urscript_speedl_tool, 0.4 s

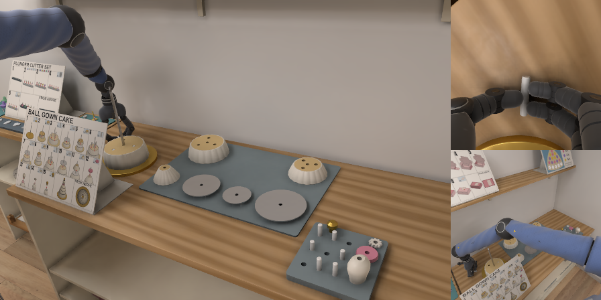R -541 783 1575, 0 100 1, 92 -1 38, 4, tips 0 -15 158, 15 12 160, -15 12 160. Base. Camera 788, -5 49 87, 100 10 0

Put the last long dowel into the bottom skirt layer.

speedl(in_tool([-0.001, 0.001, -0.015, 0.00, 0.00, 0.00]), a=5)
rq_move(255)
set_thumb([0.000, 0.000, 0.000])
set_index([0.000, 0.000, 0.000])
set_middle([0.000, 0.000, 0.000])
set_base([0.000, 0.000, 0.000])
